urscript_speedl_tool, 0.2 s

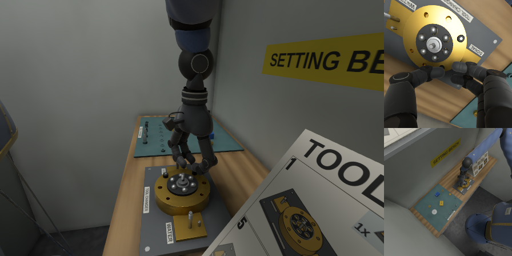R 11 270 398, 1 100 0, -64 1 77, 12, tips 0 -18 159, 15 17 160, -15 16 160. Camera 328, 2 37 93, 100 -5 0

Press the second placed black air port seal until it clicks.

speedl(in_tool([0.002, -0.009, 0.032, 0.00, 0.00, 0.00]), a=5)
rq_move(234)
set_thumb([0.000, 0.000, 0.000])
set_index([0.000, 0.000, 0.000])
set_middle([0.000, 0.000, 0.000])
